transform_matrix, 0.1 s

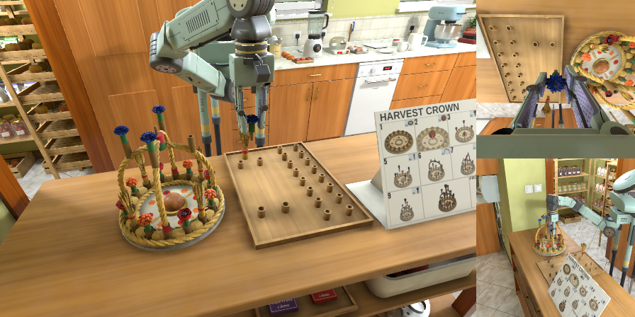R 726 146 273, 1 0 -100, 34 -94 0, 31. Base. Camera 1268 187 522, -83 -12 -54, -12 99 -4
matrix: 0.941 0.339 0.006 0.726 0.339 -0.941 0.001 0.146 0.006 0.001 -1.000 0.273; gripper: 0.031
base: 0.000 0.000 0.000

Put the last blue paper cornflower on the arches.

matrix: 0.940 0.340 0.000 0.724 0.340 -0.940 -0.003 0.098 -0.001 0.002 -1.000 0.287; gripper: 0.028
